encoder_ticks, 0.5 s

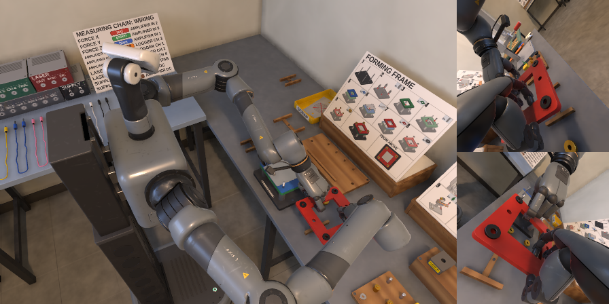R joints 31 84 -30 99 120 -63 -74, 552 -341 128, 21 3 -98, 12 99 6, 17, tips 17 24 108, 26 70 109, 6 44 64, -13 41 58. L joints 86 26 -87 102 56 -42 27, 496 -217 134, 23 -2 -97, -20 98 -7, 17, tips 17 -24 107, 26 -70 109, 6 -44 65, -13 -41 58. Torso joints 603. Base. Camera 38 -649 1014, 25 63 -74, 92 -40 -3
2398,3001,1706,3178,3417,1328,1209,17,17,24,108,26,70,109,6,44,64,-13,41,58,3030,2344,1061,3206,2684,1576,2359,17,17,-24,107,26,-70,109,6,-44,65,-13,-41,58,603,0,0,2048

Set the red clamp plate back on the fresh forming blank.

2483,2934,1627,3323,3265,1409,1436,2,18,35,104,25,56,103,6,45,63,-13,41,58,2985,2600,1058,3411,2701,1611,2296,2,19,-35,103,25,-56,103,6,-45,63,-13,-42,57,605,0,0,2049
